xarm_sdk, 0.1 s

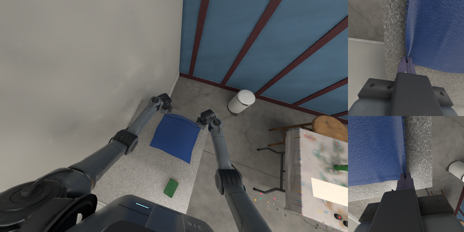R 521 -108 177, 0 0 -100, 99 -11 0, 4. L 552 180 177, 0 0 -100, -99 11 0, 4. Base. Head 17 69. Camera 213 16 1053, 35 10 -93, 29 -96 0
right.set_servo_cartesian([520.8, -107.7, 177.2, 180.0, 0.0, 84.0])
right.set_gripper_position(34)
left.set_servo_cartesian([551.9, 180.0, 177.3, -180.0, 0.1, -96.3])
left.set_gripper_position(35)
base.move(0.0, 0.0, 0.0)
head.move(16.8, 68.8)

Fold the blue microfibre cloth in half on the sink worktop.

right.set_servo_cartesian([511.1, -106.4, 203.3, 180.0, 0.1, 84.0])
right.set_gripper_position(0)
left.set_servo_cartesian([541.9, 181.7, 203.3, -180.1, 0.1, -96.3])
left.set_gripper_position(4)
